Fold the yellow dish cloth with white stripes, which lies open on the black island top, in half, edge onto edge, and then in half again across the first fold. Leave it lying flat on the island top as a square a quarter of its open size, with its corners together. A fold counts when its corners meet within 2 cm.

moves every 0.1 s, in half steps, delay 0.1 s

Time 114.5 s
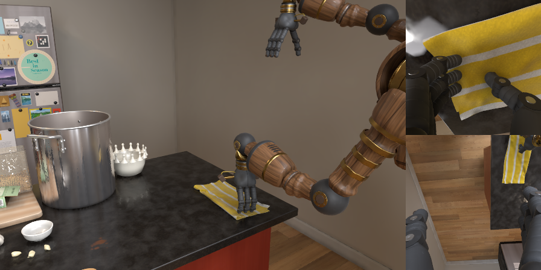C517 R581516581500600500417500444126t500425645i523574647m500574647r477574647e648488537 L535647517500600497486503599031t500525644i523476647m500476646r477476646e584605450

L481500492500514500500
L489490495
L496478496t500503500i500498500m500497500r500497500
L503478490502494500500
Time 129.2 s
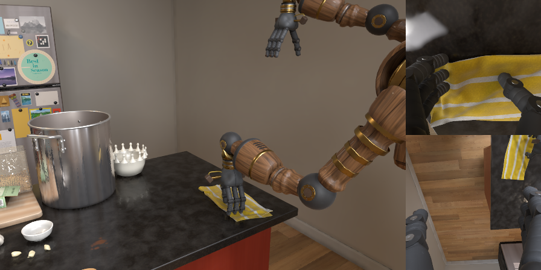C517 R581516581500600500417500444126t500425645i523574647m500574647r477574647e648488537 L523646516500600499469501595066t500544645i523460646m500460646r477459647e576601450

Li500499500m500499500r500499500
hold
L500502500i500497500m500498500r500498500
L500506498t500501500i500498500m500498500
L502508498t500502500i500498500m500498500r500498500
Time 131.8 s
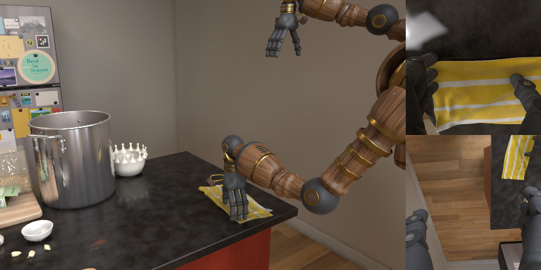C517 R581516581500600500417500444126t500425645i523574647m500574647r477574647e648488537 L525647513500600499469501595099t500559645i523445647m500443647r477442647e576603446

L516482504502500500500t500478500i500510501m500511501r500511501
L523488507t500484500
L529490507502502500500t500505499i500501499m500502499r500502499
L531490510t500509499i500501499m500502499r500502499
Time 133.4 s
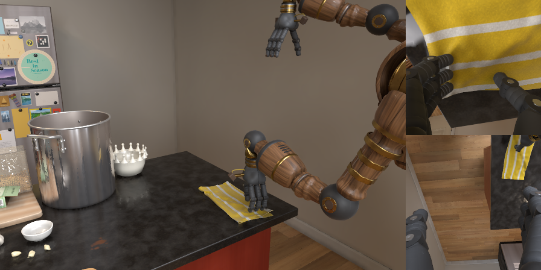C517 R581516581500600500417500444126t500425645i523574647m500574647r477574647e648488537 L543646518500600502472498596052t500535645i523466646m500466646r477465646e591608449

Lt500502500i500499500m500500501r500500501
L500490500i500499500
L500468500m500499500r500499500
L500464500
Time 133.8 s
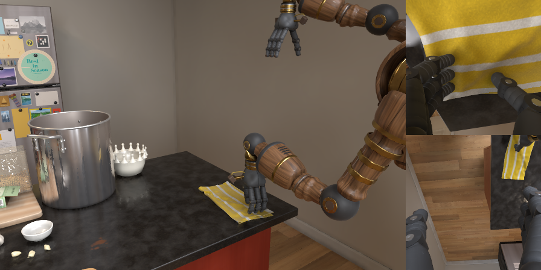C517 R581516581500600500417500444126t500425645i523574647m500574647r477574647e648488537 L543645519500600502472498596051t500535644i523466646m500466647r477466647e591608449

L500480498
hold
hold
hold
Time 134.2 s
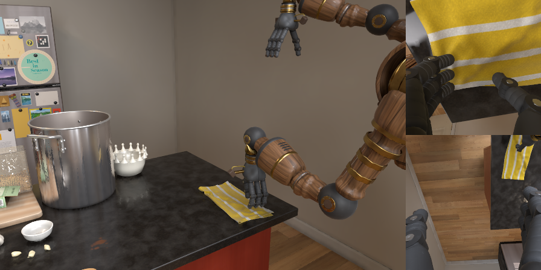C517 R581516581500600500417500444126t500425645i523574647m500574647r477574647e648488537 L543642518499600502472498596052t500536644i523466646m500466647r477465647e590608449

L491494487502512502500
L483490474504524504500
L478488465504528504500
L474490461502528502500
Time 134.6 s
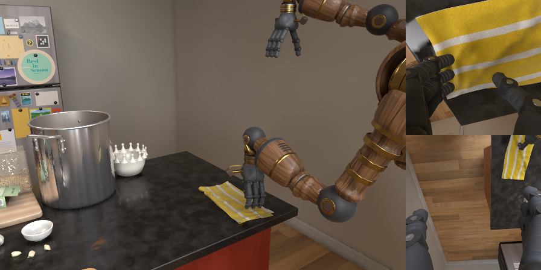C517 R581516581500600500417500444126t500425645i523574647m500574647r477574647e648488537 L540640514497600504486496599053t500536644i523466646m500466647r477465647e587608443

L473494459498528500500
L472496461496528500500
L474502461496528500500
L476506463496528498500
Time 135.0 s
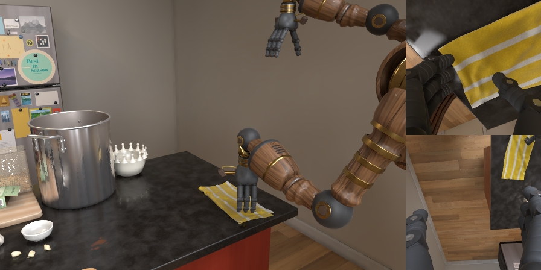C517 R581516581500600500417500444126t500425645i523574647m500574647r477574647e648488537 L534639505498600503508498600053t500536644i523466646m500466647r477465647e580607435

L476506465498528496500
L479504469502526496500
L488502480502516498500
hold
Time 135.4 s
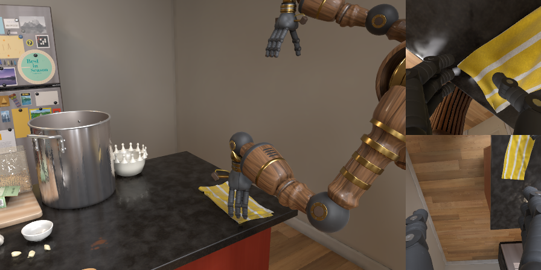C517 R580516581500600500417500444126t500425645i523574647m500574647r477574647e648488537 L530641499501600503526497597053t500536644i523466646m500466647r477465647e575604428

L502500500
hold
hold
hold
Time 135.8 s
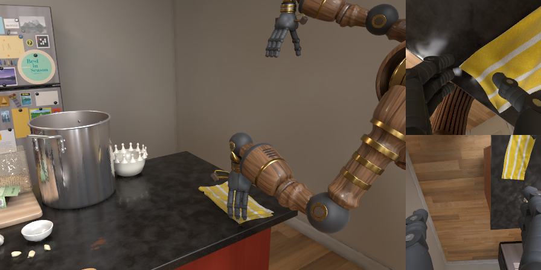C517 R581516581500600500417500444126t500425645i523574647m500574647r477574647e648488537 L530641499501600503526497597053t500536644i523466646m500466647r477465647e575604428

L498520498500492500500
L496538496500486500500
L498530496500490500500
L498514500
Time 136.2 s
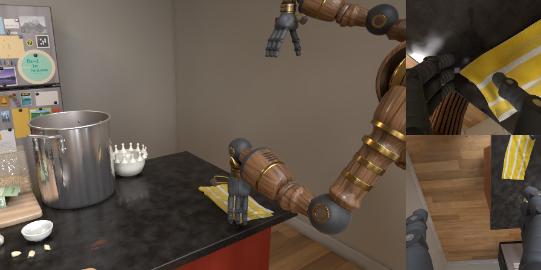C517 R580516581500600500417500444126t500425645i523574647m500574647r477574647e648488537 L529646498501600503519497598053t500536644i523466646m500466647r477465647e576605427

L500510500
L500510500t500498500i500502500m500503500r500503500
L502506500t500496500
L502506504t500490498i500505499m500505499r500505499
